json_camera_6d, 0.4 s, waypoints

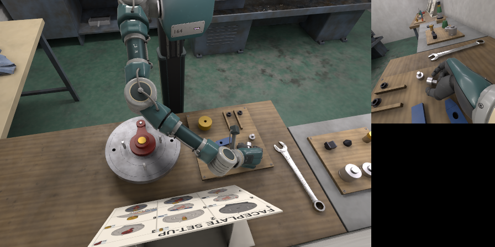R 247 89 827, 16 -18 97, 97 21 -12, 21, tips 15 21 124, 15 72 125, 6 44 72, -10 41 64, -21 40 57. Base. Camera 734, 2 -58 -82
{"arm": {"position": [0.247, 0.089, 0.827], "rotation": [0.180, -0.961, -0.209, 0.971, 0.208, -0.119], "gripper": 0.021, "thumb": [0.015, 0.021, 0.124], "index": [0.015, 0.072, 0.125], "middle": [0.006, 0.044, 0.072], "ring": [-0.010, 0.041, 0.064], "little": [-0.021, 0.040, 0.057]}, "base": [0.000, 0.000, 0.000]}

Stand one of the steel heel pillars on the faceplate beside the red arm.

{"arm": {"position": [0.247, 0.088, 0.826], "rotation": [0.200, -0.978, -0.065, 0.971, 0.206, -0.121], "gripper": 0.021, "thumb": [0.015, 0.022, 0.124], "index": [0.015, 0.072, 0.125], "middle": [0.006, 0.044, 0.074], "ring": [-0.010, 0.041, 0.066], "little": [-0.021, 0.039, 0.060]}, "base": [0.000, 0.000, 0.000]}
